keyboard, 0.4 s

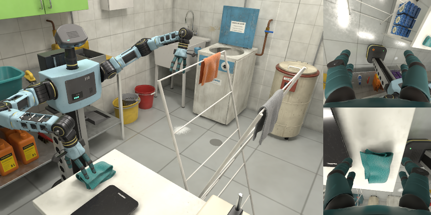R -328 755 839, 18 98 3, -77 12 63, 107, tips 18 -62 131, 19 62 131, -19 62 131, -19 -62 131. L 107 546 1483, -19 94 -28, -40 -33 -85, 112, tips 19 66 131, 19 -66 131, -19 -66 131, -19 66 131. Camera 1701, 1 48 88, 100 -2 0

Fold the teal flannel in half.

R> a8 f10 s21 i3 l3
